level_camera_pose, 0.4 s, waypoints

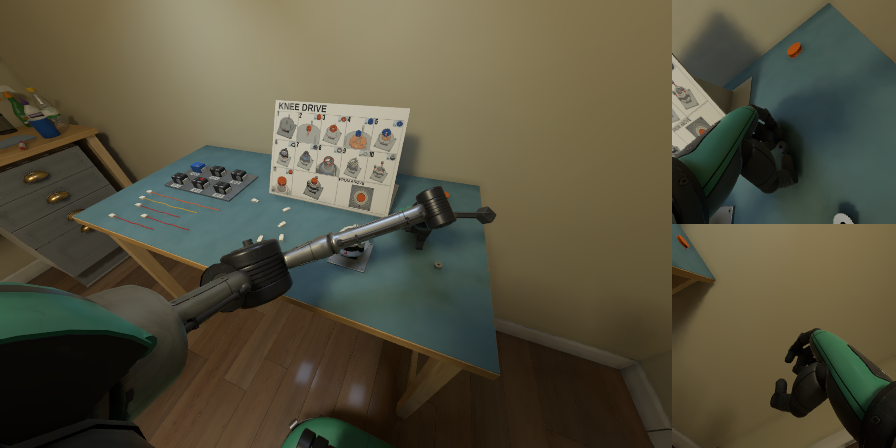R 555 319 120, 54 71 45, 8 -58 81, 15, tips 17 26 107, 17 68 108, 6 43 74, -10 40 66, -21 39 60. L 197 455 423, 0 100 2, -14 2 -99, 15, tips 17 -26 106, 17 -68 107, 7 -43 75, -10 -40 66, -21 -39 60. Base. Head 22 36. Camera 451, -3 68 74, 100 5 0
R639580280554571545508442581015t500500500i500500500m500500500r500500500l500500500 L549614356500600502486502401015t500500500i500500500m500500500r500500500l500500500 B500500500 E500500

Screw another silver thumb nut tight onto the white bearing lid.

R639580280554571545508442581014i500499500m500500499 L549614356500600504486504401014
